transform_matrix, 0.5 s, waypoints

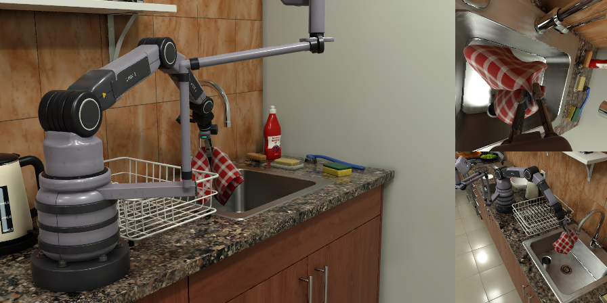R 611 -311 1047, 53 -15 -83, 81 -22 55, 6. Camera -1107 -223 1381, 98 -8 -19, -9 -100 -2
matrix: 0.265 0.806 0.530 0.611 0.964 -0.219 -0.150 -0.311 -0.005 0.551 -0.835 1.047; gripper: 0.006

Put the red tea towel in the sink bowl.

matrix: 0.260 0.854 0.451 0.607 0.966 -0.228 -0.124 -0.304 -0.003 0.468 -0.884 0.912
